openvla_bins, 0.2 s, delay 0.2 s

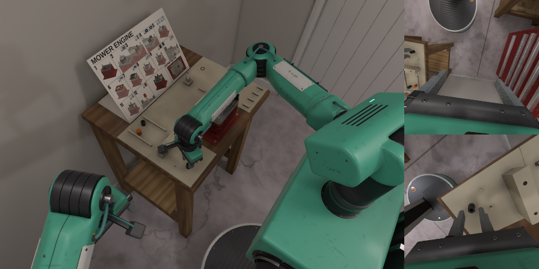R -51 99 1041, -5 56 83, -55 -71 44, 31. L -201 210 621, -4 55 83, -57 67 -47, 110. Base. Camera 971, 4 -55 -83

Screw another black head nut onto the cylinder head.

128 131 132 130 107 97 72 128 128 128 128 128 128 255 128 128 128
